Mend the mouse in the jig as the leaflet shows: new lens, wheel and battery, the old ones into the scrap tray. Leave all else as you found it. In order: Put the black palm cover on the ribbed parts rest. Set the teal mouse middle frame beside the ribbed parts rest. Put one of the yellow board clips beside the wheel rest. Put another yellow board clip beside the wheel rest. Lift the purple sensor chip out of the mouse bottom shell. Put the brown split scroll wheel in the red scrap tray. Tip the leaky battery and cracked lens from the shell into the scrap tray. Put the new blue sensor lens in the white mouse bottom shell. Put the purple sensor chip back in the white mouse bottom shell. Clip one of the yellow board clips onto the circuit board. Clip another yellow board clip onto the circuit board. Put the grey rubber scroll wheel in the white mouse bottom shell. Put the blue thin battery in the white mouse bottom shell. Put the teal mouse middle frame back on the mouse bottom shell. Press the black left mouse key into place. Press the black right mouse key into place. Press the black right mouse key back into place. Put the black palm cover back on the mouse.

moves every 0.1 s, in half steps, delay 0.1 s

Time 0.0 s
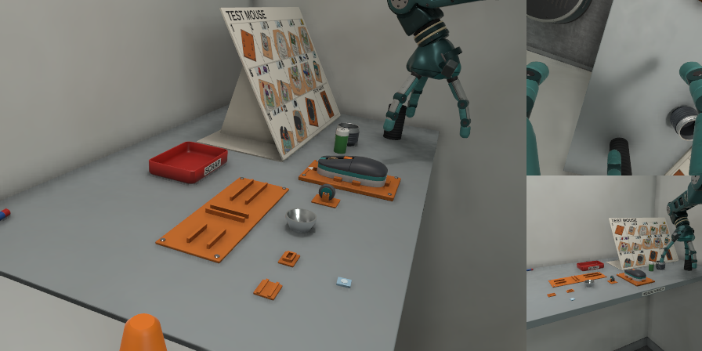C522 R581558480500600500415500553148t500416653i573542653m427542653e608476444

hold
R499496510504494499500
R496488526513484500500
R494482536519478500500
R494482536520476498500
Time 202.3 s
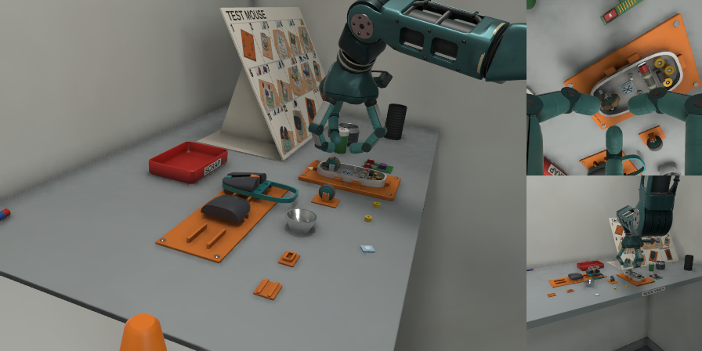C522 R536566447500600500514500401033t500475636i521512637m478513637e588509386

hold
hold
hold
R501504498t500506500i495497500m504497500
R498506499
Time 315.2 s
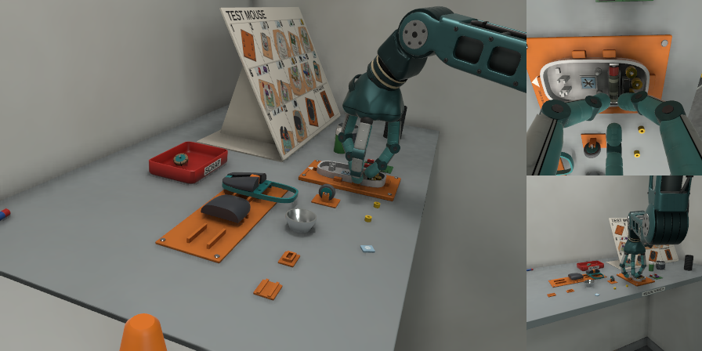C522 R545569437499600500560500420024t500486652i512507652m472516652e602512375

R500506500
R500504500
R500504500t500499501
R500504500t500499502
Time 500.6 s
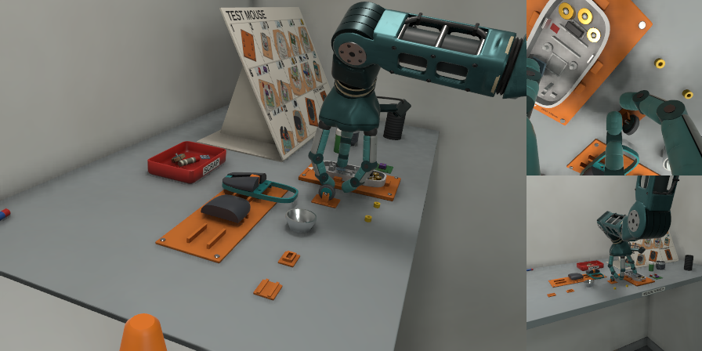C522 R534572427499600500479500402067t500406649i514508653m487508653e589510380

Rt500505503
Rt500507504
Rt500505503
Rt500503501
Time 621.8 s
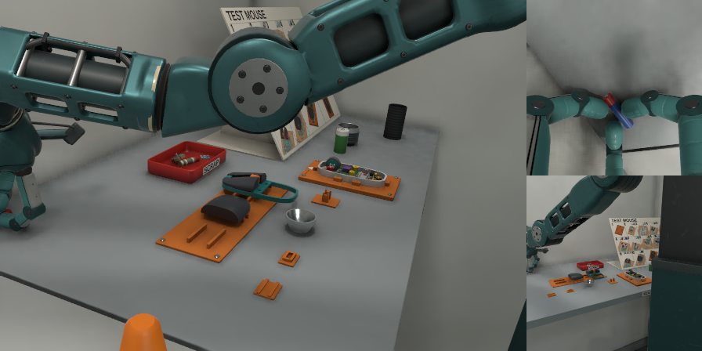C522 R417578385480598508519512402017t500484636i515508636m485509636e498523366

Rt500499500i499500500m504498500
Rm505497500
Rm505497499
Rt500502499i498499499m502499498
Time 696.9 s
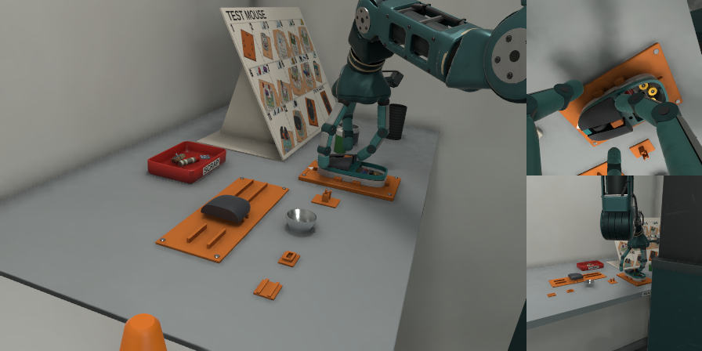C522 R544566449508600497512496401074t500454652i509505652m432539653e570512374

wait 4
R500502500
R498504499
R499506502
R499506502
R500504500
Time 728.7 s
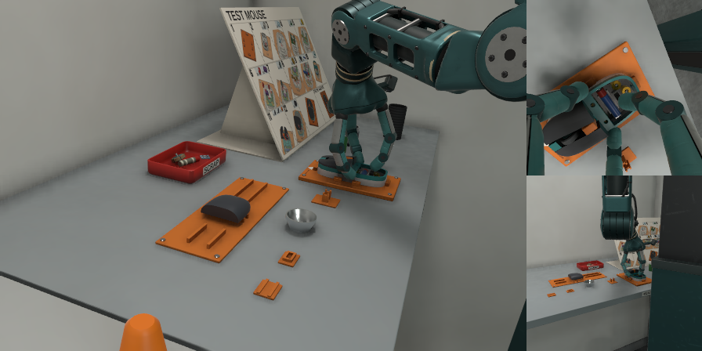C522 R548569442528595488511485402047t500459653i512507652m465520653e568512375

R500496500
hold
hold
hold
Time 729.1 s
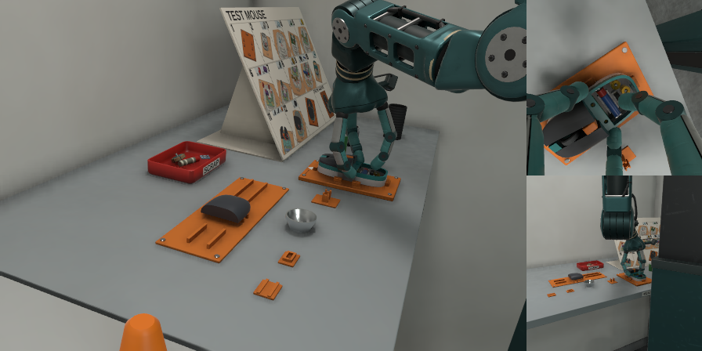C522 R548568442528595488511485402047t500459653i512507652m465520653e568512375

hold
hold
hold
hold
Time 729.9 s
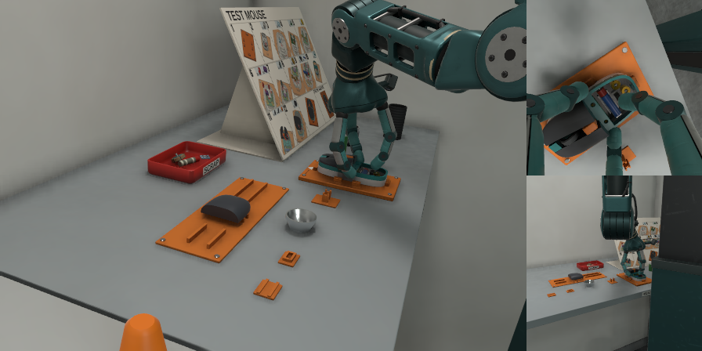C522 R548568442528595488511485402047t500459653i512507652m465520653e568512375

R500502500
R500504500
R500504500
hold
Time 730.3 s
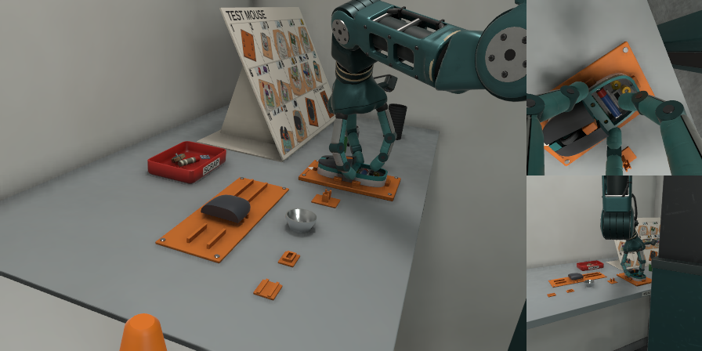C522 R547569442528595489511485402047t500459653i512507652m465520653e568512375

R500502500
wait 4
Rt500490500i504502500m493504500
Rt500489499m492504500
Rt500488499i504502499m492505500
Rt500497500i504502500
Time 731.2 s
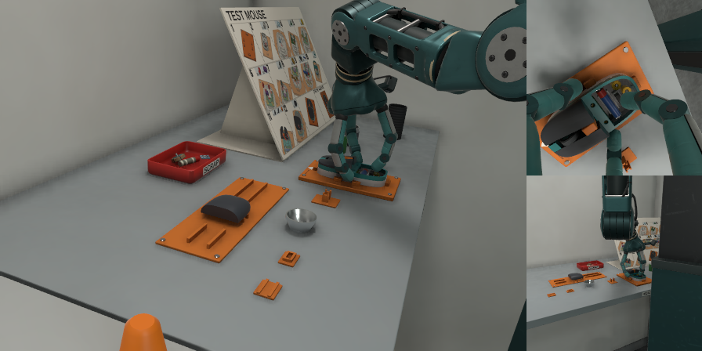C522 R547569442528595489511485402059t500450653i515509652m460523653e568512375

Rt500503500i504502499m500500499
Rt500506500i505503499
Ri505503500m502499500
Ri506504501m501499500
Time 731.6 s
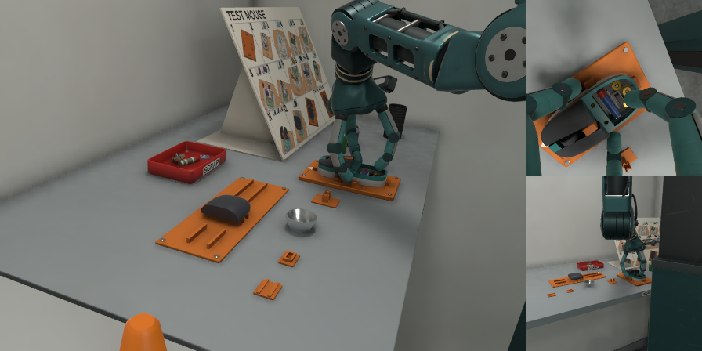C522 R547569442528595489511485402062t500452652i520511651m459524652e568512375

Ri507504501
Ri507504501
Ri507504501
Ri507504500
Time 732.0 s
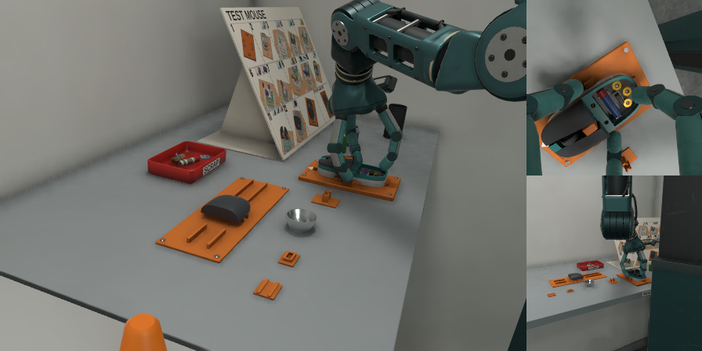C522 R547569442528595489511485402067t500453652i527516652m460523653e568512375

Ri507504500
R499494502
R497490503
R491490503
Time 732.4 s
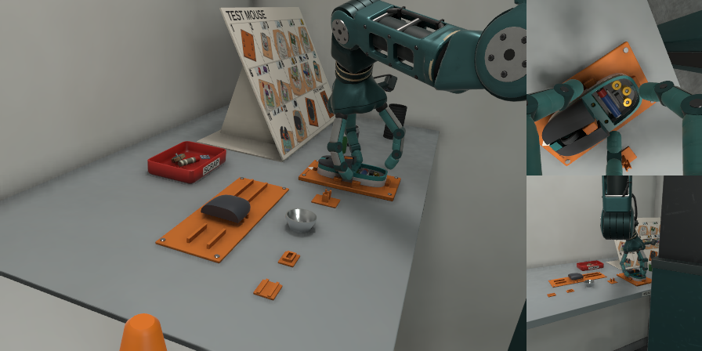C522 R547568442528595489511485402072t500453652i535520652m460523653e568512376

R488492504499500502500
R485494506501500503500
R484496505501500503500
R481498506501500504500
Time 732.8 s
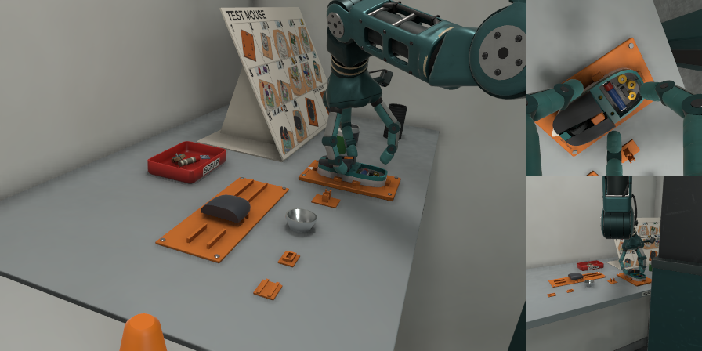C522 R544567443527596489511486402073t500453652i535520652m460523653e567512377

R480500508501500504500
R480500508503500503500
R480502508503500503500
R483504507
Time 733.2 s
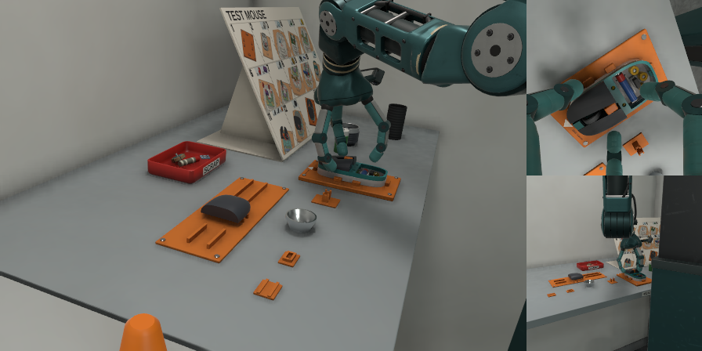C522 R540567445525596490512487402073t500453652i535520652m460523653e566512379

R485504506499500502500
R491502503
hold
hold
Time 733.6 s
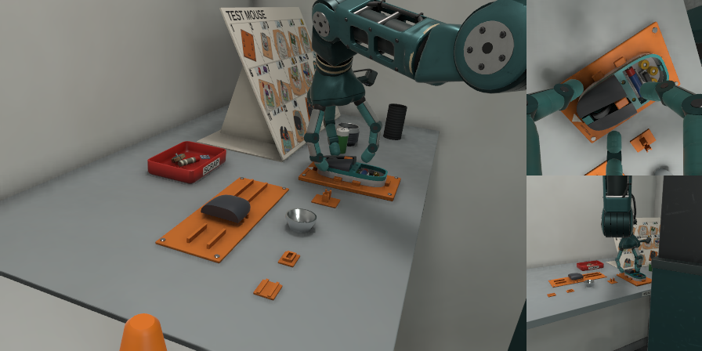C522 R537567446524597490512487402073t500453652i535520652m460523653e564511381

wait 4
R499500497
R497500495
R497500495
R497500495
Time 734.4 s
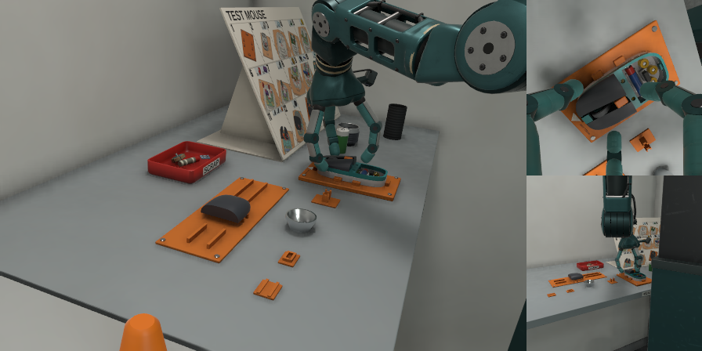C522 R537567446523597490512487402073t500453652i535520652m460523653e564512380

hold
R499500497
R499500497
R499500496
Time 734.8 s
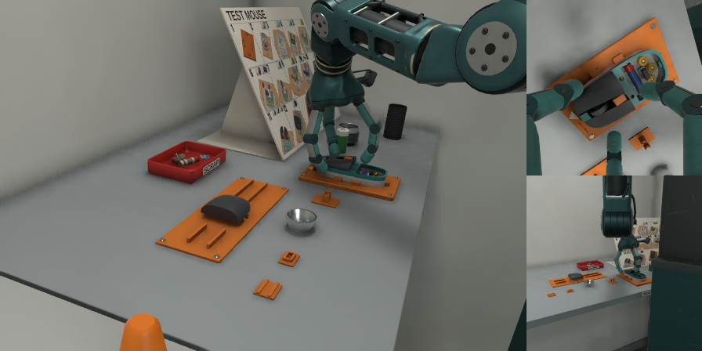C522 R537567445523597490512487402073t500453652i535520652m460523653e565512380

R499500497
Rt500501500
Rt500502500
Rt500503500
Rt500504501
hold
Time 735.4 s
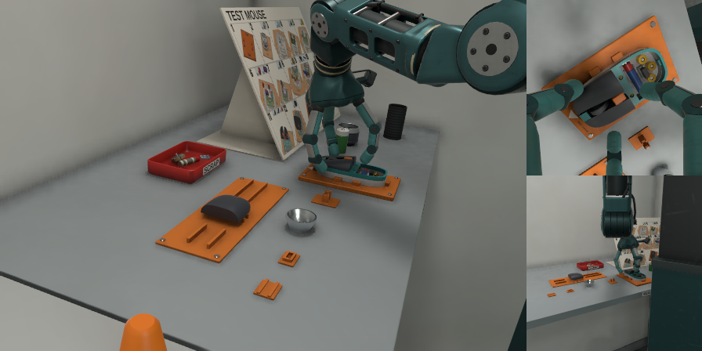C522 R537567445523597490512487402072t500454653i535520652m460523653e565512380

hold
Rt500503499
Rt500502498
Rt500501497
hold
Rt500501499
R499500497t500501501
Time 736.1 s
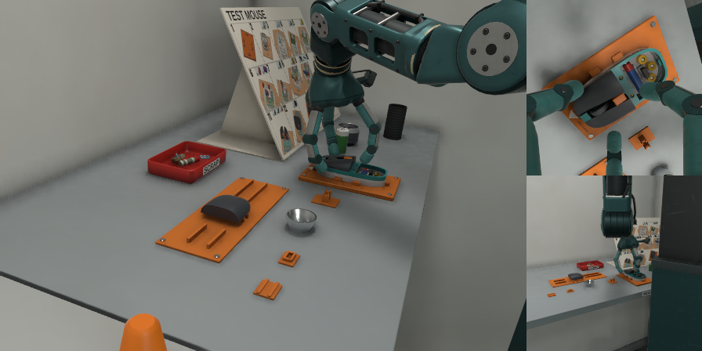C522 R537567444523597490512487402072t500454651i535520652m460523653e565512380

R499500496t500501502
Rt500503503
R499500497
Rt500504502
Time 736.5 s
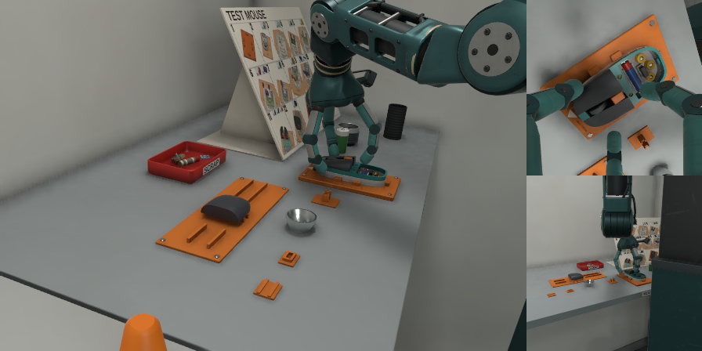C522 R537567444523597490512487401073t500453654i535520652m460523653e565512379

Rt500505500
Rt500505498
Rt500501497
Rt500497496
Rt500498496
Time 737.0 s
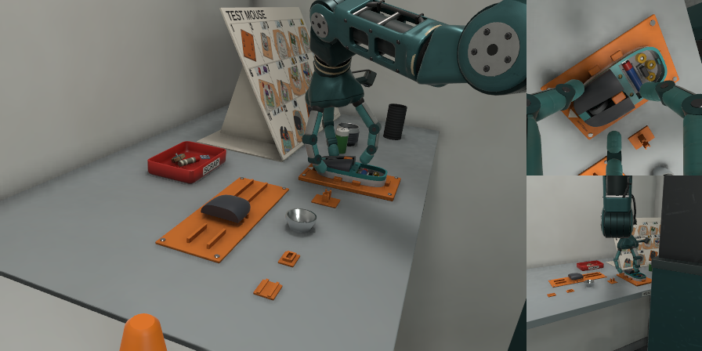C522 R537567444523597490512487401073t500454653i535520652m460523653e565512379

hold
Rt500501500
Rt500501502
Rt500502503
R503498503t500503503
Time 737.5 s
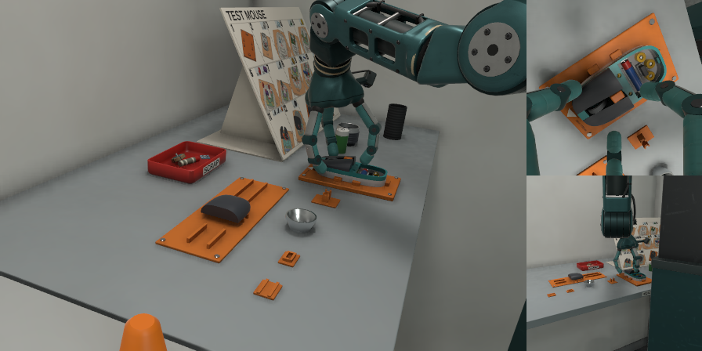C522 R537567444523597490512487402073t500452650i535520652m460523653e565512379

R504494506t500504503
R502490507t500504503
R499486508t500501501
R496486513t500498499
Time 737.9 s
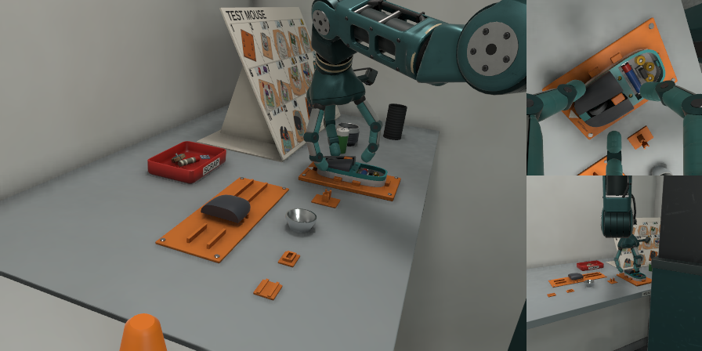C522 R537566445523597490512487402071t500456654i535520652m460523653e565512380

R489490520t500497498
R484496522
R480500523t500499499
R484504518
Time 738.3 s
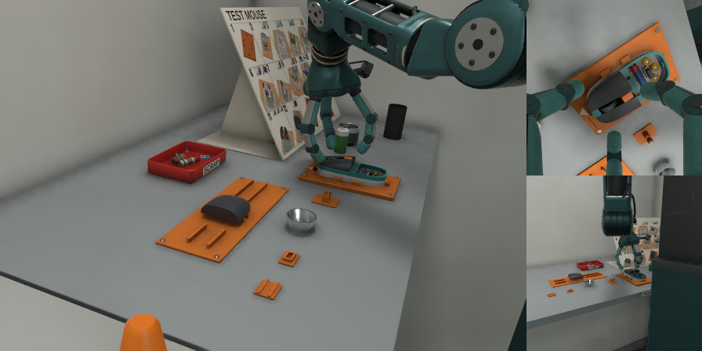C522 R535564449523597490512487402072t500454653i535520652m460523653e562511383

R487504515
R491506508
R494506504
hold
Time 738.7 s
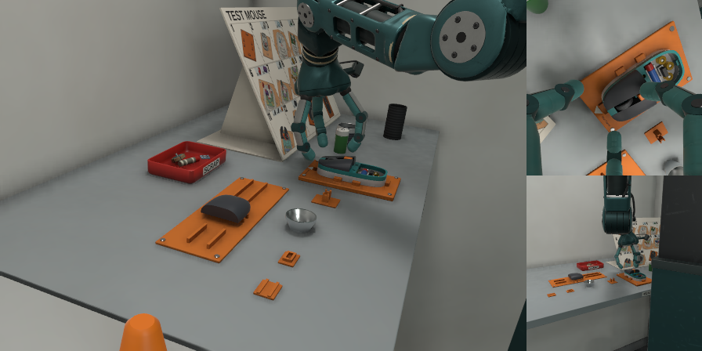C522 R532565452524597490512487402072t500454653i535520652m460523653e559510387

hold
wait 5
R501502498
R501504498
R501506498
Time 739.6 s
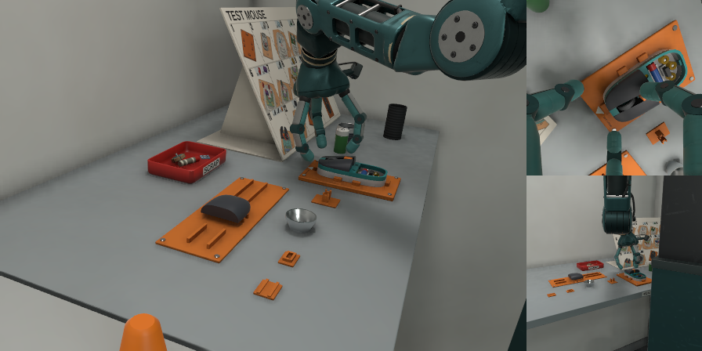C522 R532566452523597490512487402072t500454653i535520652m460523653e559510387

R500506500
R500504500
R500502500
R500504500
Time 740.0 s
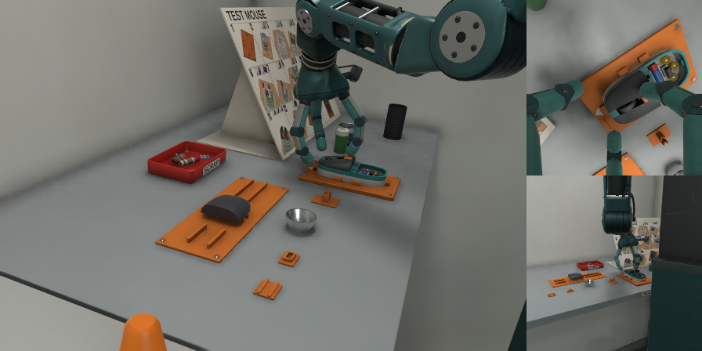C522 R532567452523597490512487402072t500454653i535520652m460523653e559510387

R500504500
R500504500
R500506500i500500501
hold
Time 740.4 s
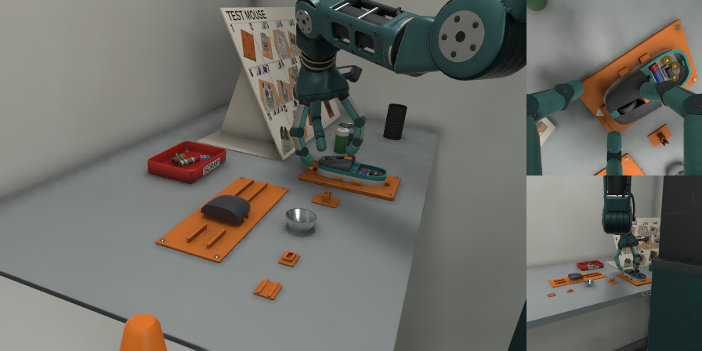C522 R532567452524597490512487402073t500454653i535520652m460523653e559510387

Ri499499502
hold
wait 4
R503504499
R503500499
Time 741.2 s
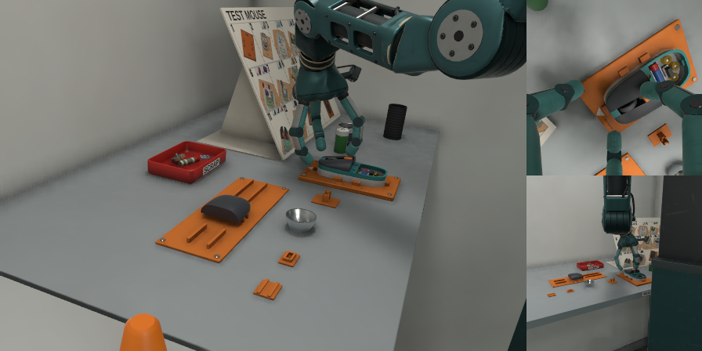C522 R532567452524597490512487402073t500454653i536520653m460523653e559510387

R501496498
R499492496
R499490491
R496492486
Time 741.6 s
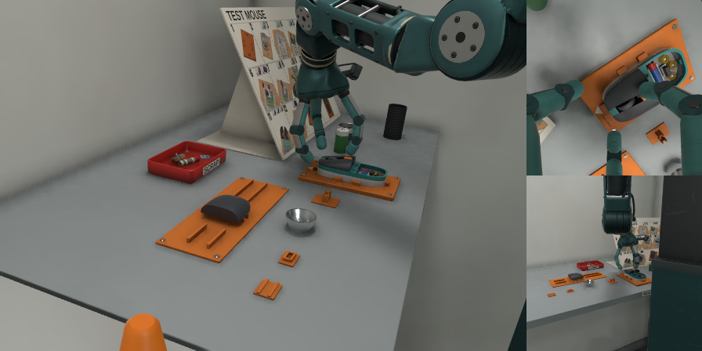C522 R532566451524597490512487402072t500454653i535520654m460523653e559510387

R491494482
R488498479
R490502480
R493504483
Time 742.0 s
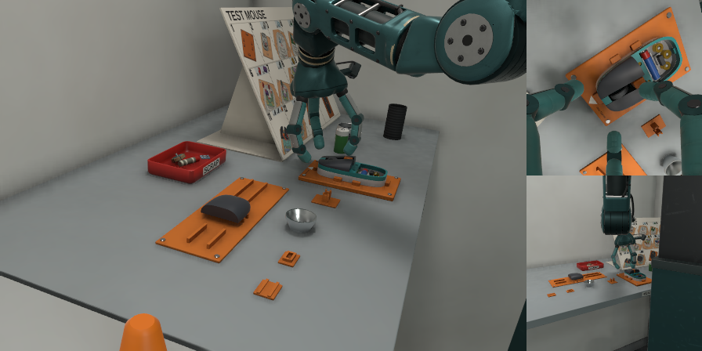C522 R530565447523597490512487402072t500454653i535520654m460523653e560510385

R497506491
R497508495
R499508497
R500506500
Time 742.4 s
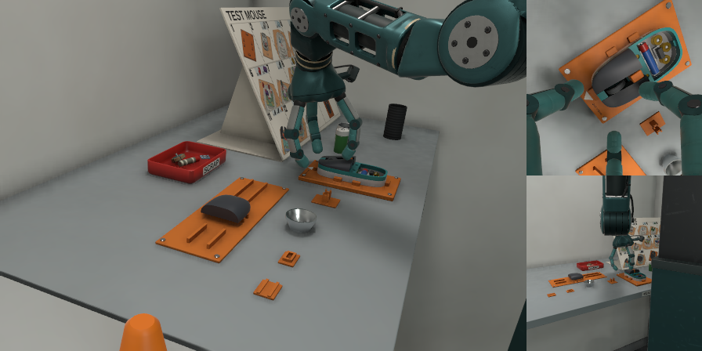C522 R529566445524597490512487402072t500454653i535520654m460523653e560511383

R500504500
R500506500
R500508500
hold
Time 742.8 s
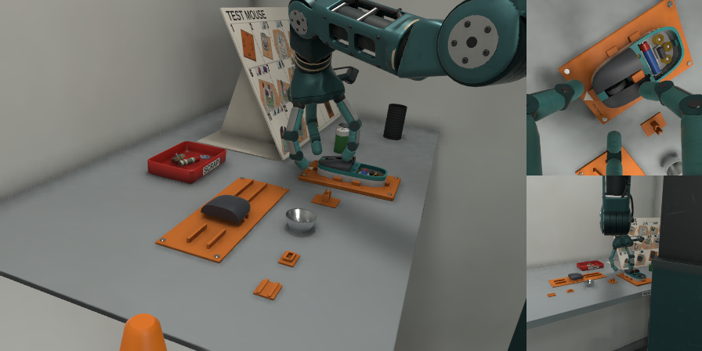C522 R529567445524597490512487402072t500454653i535520654m460523653e560511383

R502508501
hold
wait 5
R501502498
R501496498
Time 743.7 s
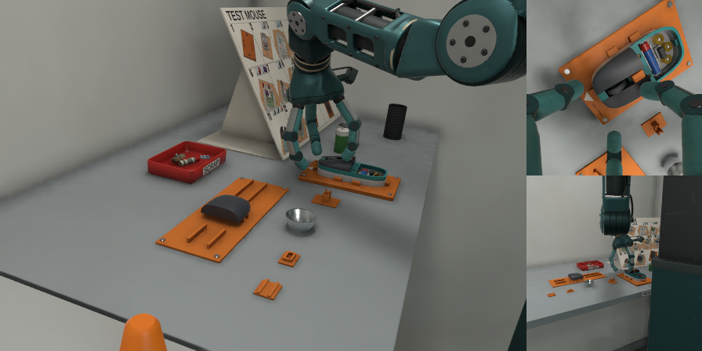C522 R529567445524596490511487402073t500454653i535520653m460523653e560510384

R500490500
R500484500
R497480495501498503500
R495478490501496504500
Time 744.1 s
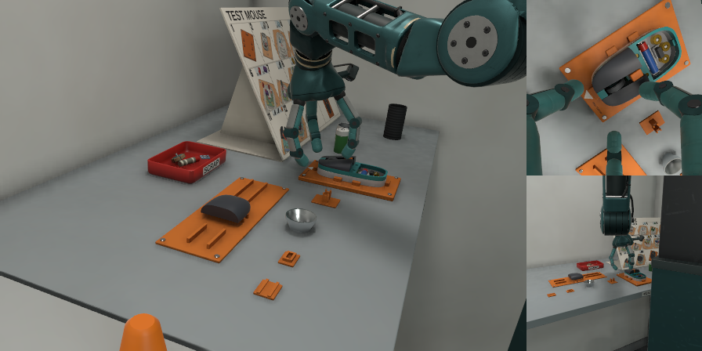C522 R529565445524597490512487402072t500454653i535520654m460523653e560511383

R488480485497492508500
R482482479497488508500
R478484472497486509500
R474484464497486509500
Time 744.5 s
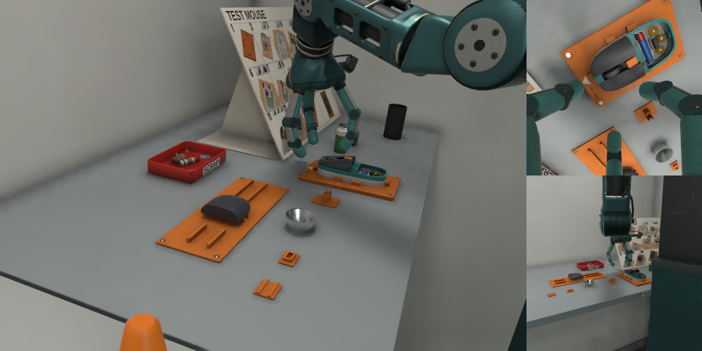C522 R526561442520598491518487402072t500454653i535520654m460523653e562511381

R470486458497488509500
R465488453497488509500
R461488451497488509500
R459490451495488509500
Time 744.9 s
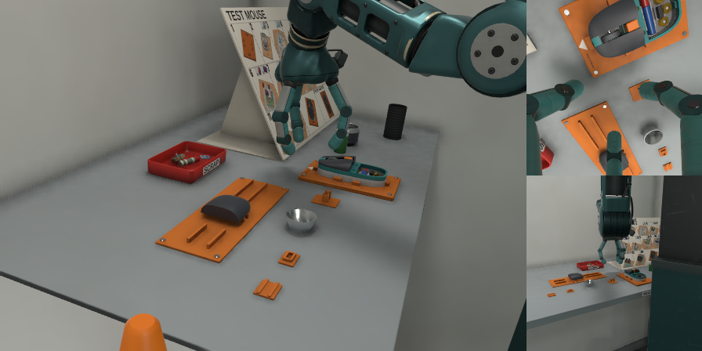C522 R519557433513599491529487405072t500454653i535520654m460523653e564512377

R456494449497488509500
R454496447497486509500
R455498445497486509500
R455500445496488511500
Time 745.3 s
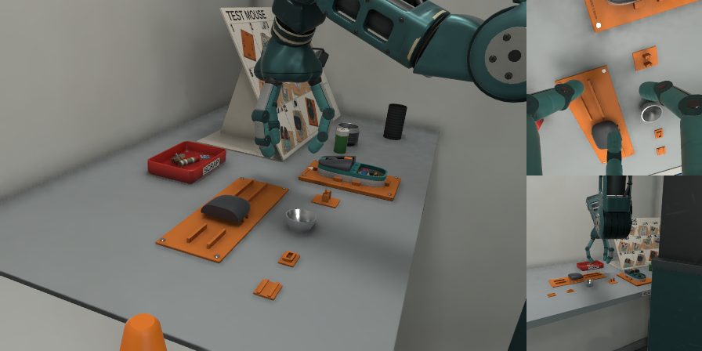C522 R510556422508599490539488409072t500454653i535520654m460523653e565512375

R456502448496488511500
R458502448497488509500
R462506449495488509500
R463510452495486509500
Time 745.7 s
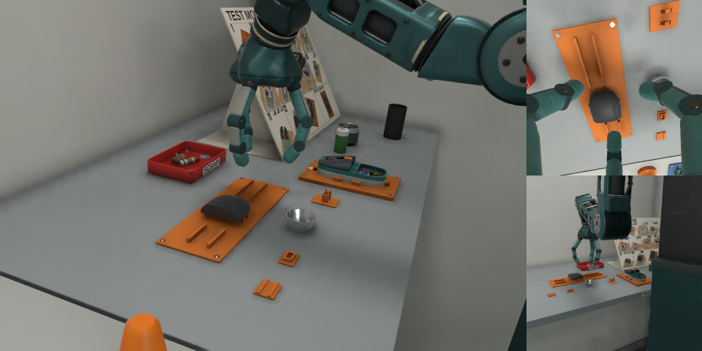C522 R500556410502599488548489413072t500454653i535520654m460523653e565512373

R466514457496486511500
R471514461496488511500
R477514467497490509500
R481518475497490508500
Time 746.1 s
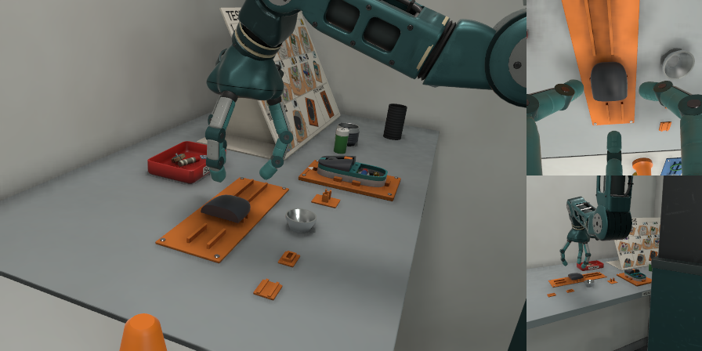C522 R492559400496599485557491419072t500454653i534520654m460523653e566512372

R485522482
R491522491499498502500
R495514496
hold
